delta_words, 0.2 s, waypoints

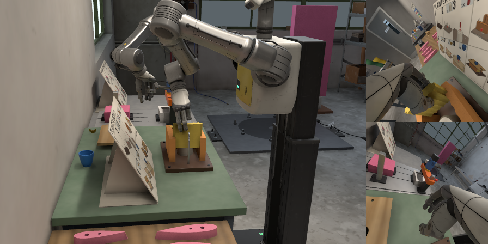R -172 445 1697, 0 100 0, 48 0 88, 36, tips 14 25 134, 26 77 136, 6 77 135, -11 44 71. L 3 488 1426, 17 98 0, -13 2 99, 18, tips 16 -32 134, 25 -66 136, 6 -67 135, -11 -46 60. Base. Camera 1448, 0 31 95, 100 -1 0

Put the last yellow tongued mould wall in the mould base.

R right 0 tipaway 0 close 1t499500500i500500500m500500500r500500500 L down 29 tipaway 0 close 15t499469488i498518493m500514494r500500500 B500500500
